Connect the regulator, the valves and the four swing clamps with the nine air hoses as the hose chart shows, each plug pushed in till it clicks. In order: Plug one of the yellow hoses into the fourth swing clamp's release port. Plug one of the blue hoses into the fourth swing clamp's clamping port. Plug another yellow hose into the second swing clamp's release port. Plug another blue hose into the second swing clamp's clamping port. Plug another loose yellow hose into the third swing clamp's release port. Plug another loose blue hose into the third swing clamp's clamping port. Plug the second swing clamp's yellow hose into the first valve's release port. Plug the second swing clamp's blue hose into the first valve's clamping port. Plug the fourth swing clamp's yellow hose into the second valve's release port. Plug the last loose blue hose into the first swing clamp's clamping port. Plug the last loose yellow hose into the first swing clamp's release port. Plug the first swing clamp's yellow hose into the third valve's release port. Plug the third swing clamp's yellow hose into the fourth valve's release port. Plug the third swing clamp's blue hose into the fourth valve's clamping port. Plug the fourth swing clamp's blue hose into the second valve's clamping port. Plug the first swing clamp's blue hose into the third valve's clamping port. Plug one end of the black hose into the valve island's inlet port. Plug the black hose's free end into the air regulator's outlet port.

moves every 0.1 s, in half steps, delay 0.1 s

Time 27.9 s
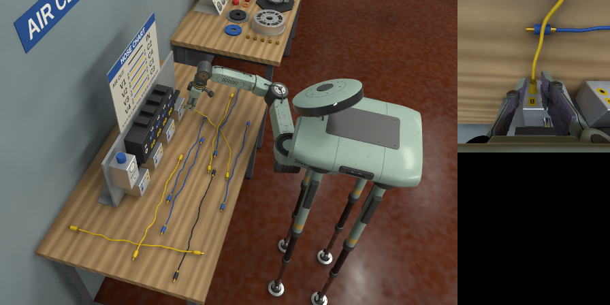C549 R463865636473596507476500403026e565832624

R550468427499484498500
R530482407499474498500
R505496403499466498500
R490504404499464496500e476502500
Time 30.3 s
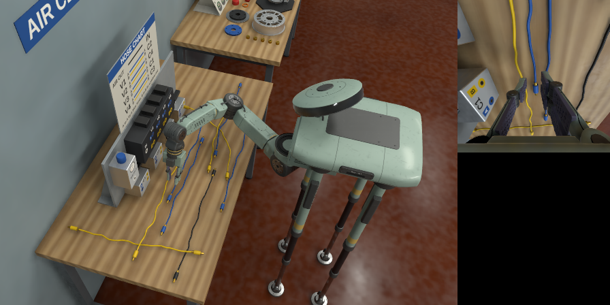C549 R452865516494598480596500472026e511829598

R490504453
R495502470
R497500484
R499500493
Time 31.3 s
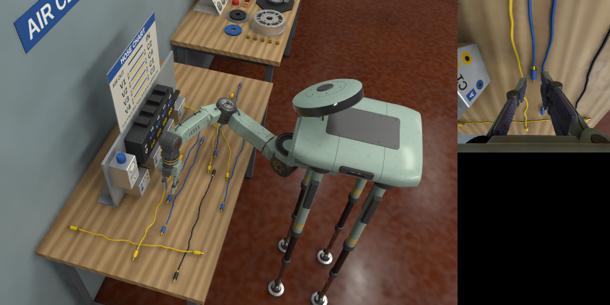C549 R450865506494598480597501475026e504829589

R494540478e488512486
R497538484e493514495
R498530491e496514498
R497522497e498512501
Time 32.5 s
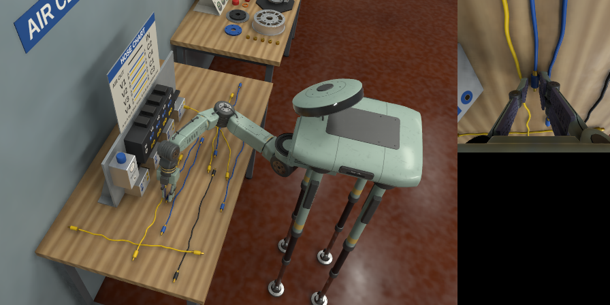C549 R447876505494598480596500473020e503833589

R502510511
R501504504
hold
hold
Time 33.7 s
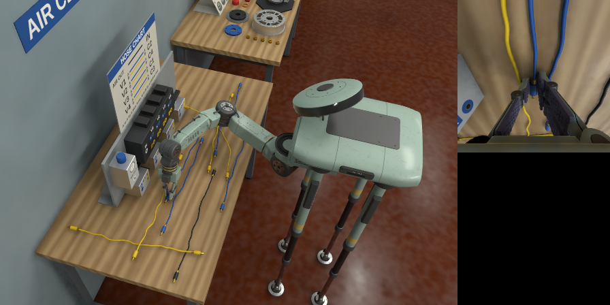C549 R448878507494598480596500473015e504835591

hold
R500478506
R502454514
R508434536e520466517
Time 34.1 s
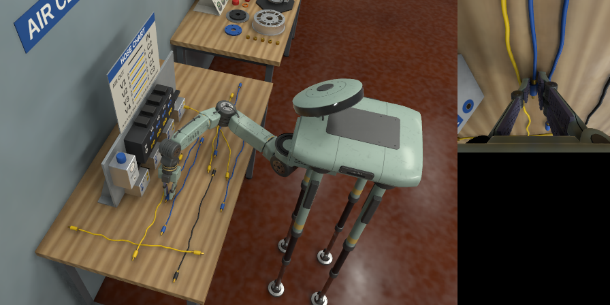C549 R448876508494598480596500473015e504834591

R515432559e533468532
R519452582e548482548
R522474601500502500500
R523490608502504499500
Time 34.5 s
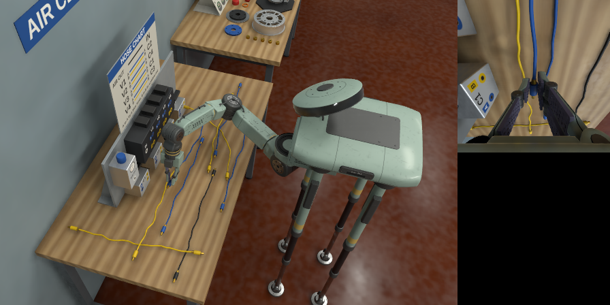C549 R451864519494598480596501473015e511829598

R524494609500506497500e567510558
R523498605500510497500e568510552
R523496608502514499500e569510548
R524496609502518499500e571510544
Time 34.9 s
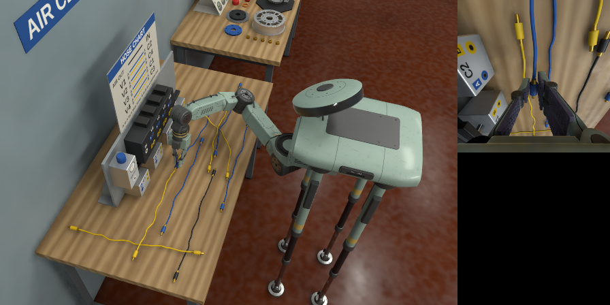C549 R456862543493598480595500468015e526831610

R524496609500524500500e571506538
R522496603500530500500e573504534
R521496602502534499500e566500527
R520496592502536499500e562500522
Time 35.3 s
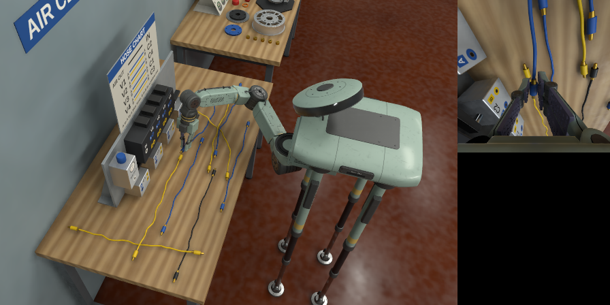C549 R462861566489598481588500452015e542833619

R518496580502538499500e554494516
R515498572502538499500
R513498566500538500500
R513498560501538502500
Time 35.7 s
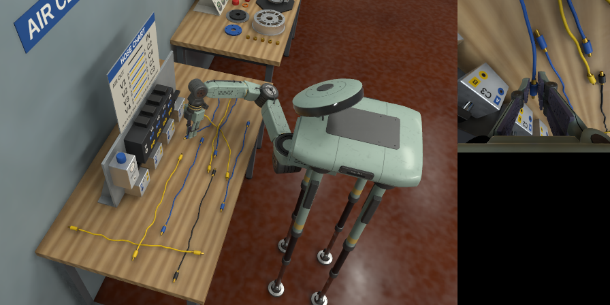C549 R466860584485598485571500430015e554833622

R512498553503536500500
R511498552502536499500e532486503
R510498547500538500500
R510498547500538500500
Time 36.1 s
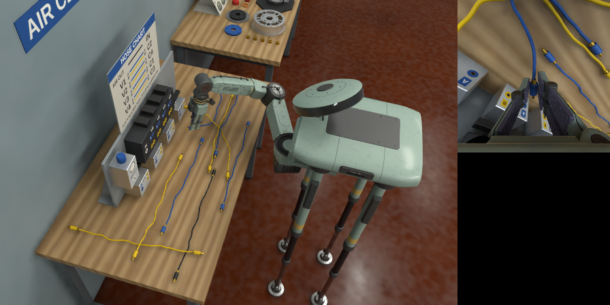C549 R469860596482598490549500413015e562832624

R509500543500536500500
R507500542500538500500
R509500540502538499500e521488500
R510502539502538499500e521488500
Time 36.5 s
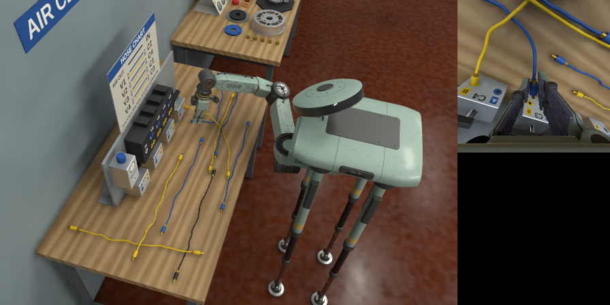C549 R471860606479598495522500402015e567831624

R508508536500536500500e518492500
R498518534501536502500e510494499
R485526532500536500500
R473532529500530500500
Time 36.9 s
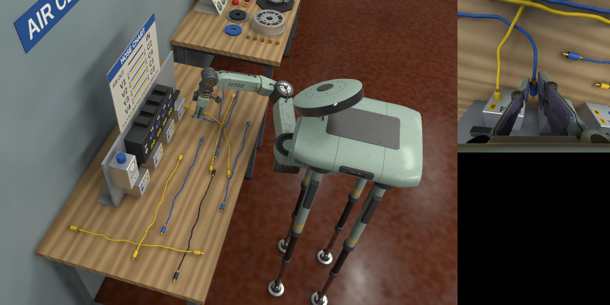C549 R472862614479598501494500400015e570829624

R464536526500522500500
R469530519501514502500
R481518512
R488508508
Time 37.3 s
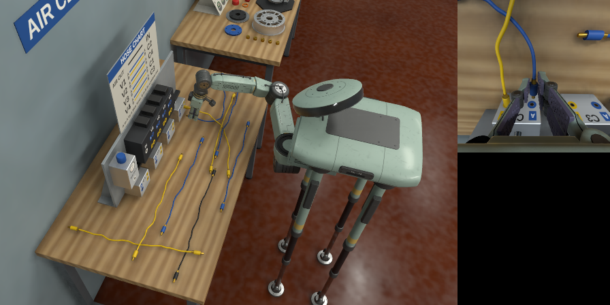C549 R466869619480598505476500403015e566831624

R494504502
R497502500
hold
hold
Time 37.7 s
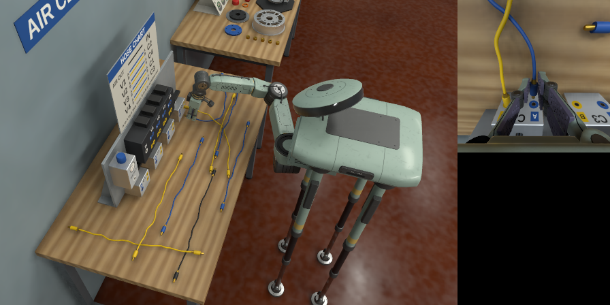C549 R464870620479598505476500403015e564832624

R491500502
R483500502499498498500
R480502502
R481502503
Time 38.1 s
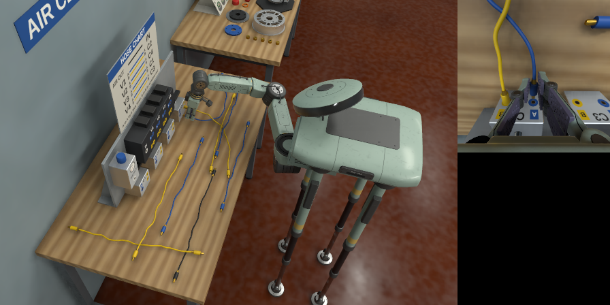C549 R462870621480598504477500403015e562832624

R486500505
R486498505e489492496
R486500505
R484500503
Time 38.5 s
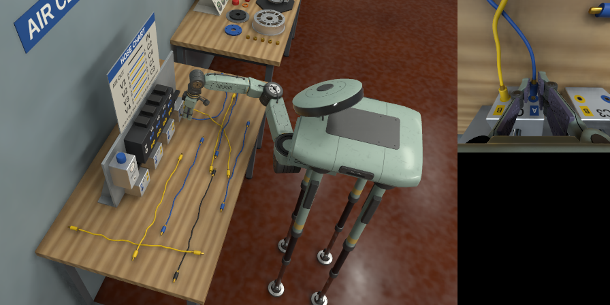C549 R458870622480598504477500403015e559831623

R483500502
R481500503
R481500503
R480502504
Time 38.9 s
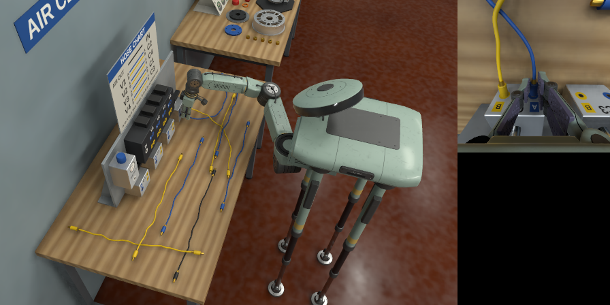C549 R456870622481598504477500403015e556831622

R481502503
hold
hold
R494502500
R500502500
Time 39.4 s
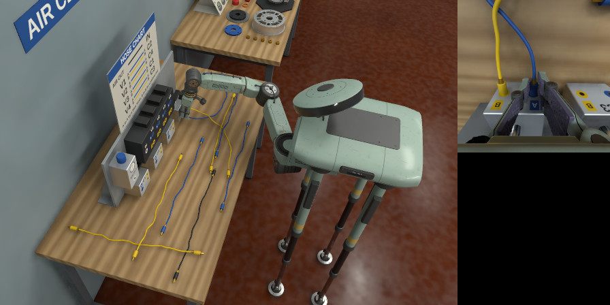C549 R455870622482598504477500403015e554831622

hold
R499500498
R499500498
hold
R499500498501500502512
